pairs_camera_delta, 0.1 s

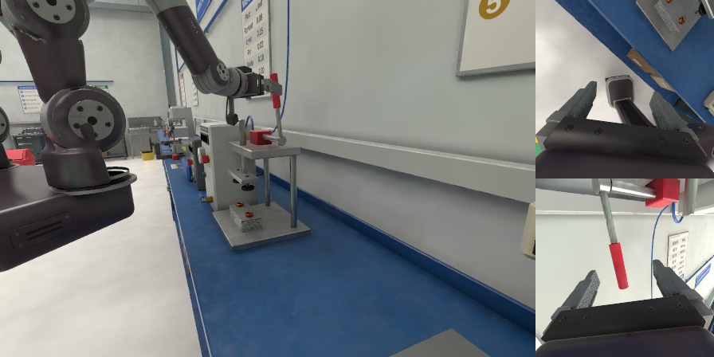R -14 -250 797, 49 -12 86, -87 -4 49, 94. L -559 -138 908, 37 89 28, 75 -10 -65, 94. Camera 465, -4 -97 -25

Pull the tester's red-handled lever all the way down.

R: position x=+15 y=-15 z=-7 rotation rx=+3.5 ry=+1.4 rz=-2.0 | L: position x=+1 y=+0 z=+1
